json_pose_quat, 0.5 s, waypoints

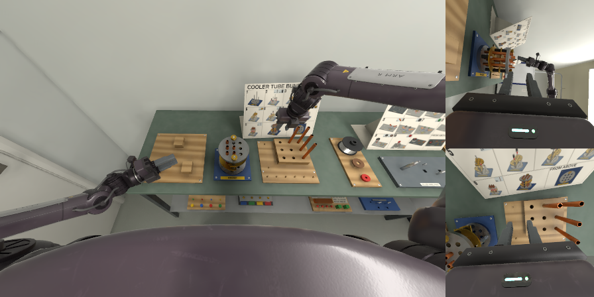R 582 -273 1053, 24 0 -97, -1 -100 0, 30. L 415 197 1051, 48 -88 0, 0 0 100, 28. Base. Head 0 56. Camera 126 1 1563, 56 0 -83, 0 -100 0
{"right": {"position": [0.582, -0.273, 1.053], "rotation": [0.000, -0.993, 0.006, -0.120], "gripper": 0.030}, "left": {"position": [0.415, 0.197, 1.051], "rotation": [0.686, 0.684, 0.177, 0.176], "gripper": 0.028}, "base": [0.000, 0.000, 0.000], "head": [-0.002, 0.978]}

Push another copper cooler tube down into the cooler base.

{"right": {"position": [0.617, -0.373, 1.052], "rotation": [-0.001, -0.993, 0.007, -0.121]}, "left": {"position": [0.415, 0.196, 1.051]}}
